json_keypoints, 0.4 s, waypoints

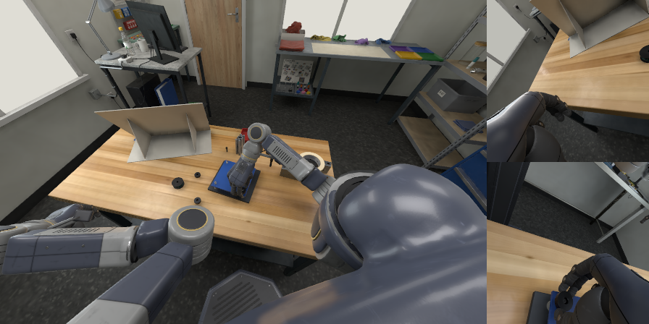R 397 -205 864, 0 0 -100, -37 93 0, 21, tips 15 26 124, 24 62 125, 6 63 126, -10 40 64, -21 39 58. L 462 259 942, 0 0 -100, -100 0 0, 73, tips 15 -3 125, 24 -91 126, 6 -91 126, -10 -40 66, -21 -39 60. Base. Head -30 50. Camera 101 -40 1438, 56 -32 -76, -50 -87 0
{"right": {"points": [397.4, -205.1, 984.0, 404.8, -224.1, 864.0, 389.5, -186.0, 864.1], "thumb": [15.0, 26.5, 124.1], "index": [23.9, 62.1, 125.4], "middle": [6.1, 63.1, 125.8], "ring": [-9.5, 40.0, 63.9], "little": [-21.1, 38.8, 57.7]}, "left": {"points": [461.9, 258.8, 1062.0, 415.2, 258.5, 942.1, 508.0, 258.6, 941.8], "thumb": [15.1, -2.8, 124.5], "index": [24.0, -90.6, 125.5], "middle": [6.5, -90.6, 125.6], "ring": [-9.7, -40.5, 66.3], "little": [-20.9, -38.8, 60.0]}, "base": [0.0, 0.0, 0.000], "head": [-0.518, 0.866]}

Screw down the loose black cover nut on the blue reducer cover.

{"right": {"points": [397.4, -204.2, 984.4, 396.2, -217.6, 864.4, 398.7, -191.6, 864.3], "thumb": [16.0, 39.8, 121.2], "index": [23.0, 55.4, 123.3], "middle": [6.1, 54.5, 122.8], "ring": [-9.5, 40.0, 59.5], "little": [-20.3, 39.7, 53.8]}, "left": {"points": [462.0, 259.2, 1061.9, 415.2, 258.7, 942.0, 508.2, 258.9, 941.8], "thumb": [15.2, -2.0, 124.5], "index": [23.9, -90.8, 125.5], "middle": [6.4, -90.8, 125.6], "ring": [-9.8, -40.5, 66.4], "little": [-20.7, -38.7, 60.0]}, "base": [0.0, -0.1, 0.000]}
